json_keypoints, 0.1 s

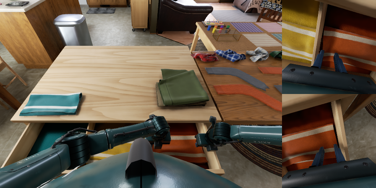R 373 -303 749, 18 0 -98, 0 -100 0, 32. L 373 -73 745, 4 0 -100, 0 -100 0, 32. Base. Head 0 48. Camera 108 0 1421, 67 0 -74, 0 -100 0
{"right": {"points": [352.0, -302.7, 867.5, 373.1, -276.8, 749.4, 373.1, -328.5, 749.3]}, "left": {"points": [368.2, -72.8, 864.8, 373.1, -98.9, 744.9, 373.0, -46.6, 744.9]}, "base": [0.0, 0.0, 0.000], "head": [0.001, 0.837]}

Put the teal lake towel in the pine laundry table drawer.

{"right": {"points": [351.5, -303.6, 891.0, 372.4, -277.8, 772.8, 372.4, -329.4, 772.8]}, "left": {"points": [368.4, -71.6, 888.7, 373.2, -97.6, 768.7, 373.1, -45.3, 768.8]}, "base": [0.0, -0.1, 0.000], "head": [0.002, 0.837]}
